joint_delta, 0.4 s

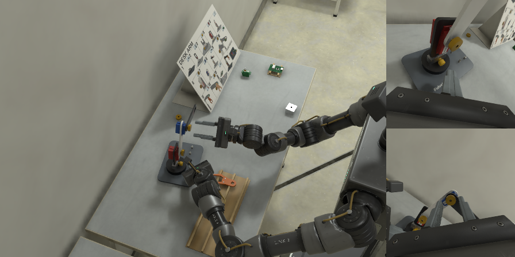R joints 38 0 -51 96 34 -38 143, 689 28 238, 96 29 7, 15 -68 72, 38. L joints 62 30 -70 86 -34 -21 -96, 696 86 64, 59 -56 -58, -60 -79 14, 0. Torso joints 689. Base. Camera 178 1030 1657, 29 -55 -78, -90 -43 -3

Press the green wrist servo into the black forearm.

R593742465591145535529497 L511389459416543451441501 B500500500
